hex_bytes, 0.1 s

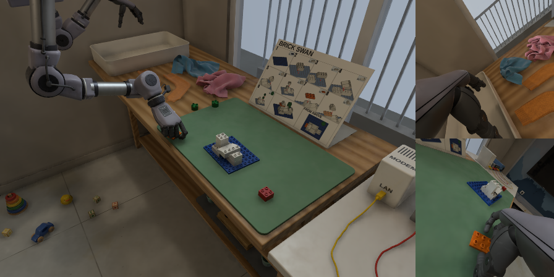R -135 623 847, 0 100 0, 72 0 -69, 27, tips 15 18 108, 23 75 110, 5 43 74, -11 40 66, -27 38 60. L -399 369 1490, 0 100 0, -82 0 -58, 96, tips 15 12 123, 26 -105 124, 5 -106 125, -16 -106 122, -40 -102 103. Base. Camera 631, -1 60 80, 100 1 0

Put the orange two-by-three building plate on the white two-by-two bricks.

800800800800800800CE08008168008007E6800800800800800800800800800800800800800800800800000800800800800800800800800800800800800800800800800800800
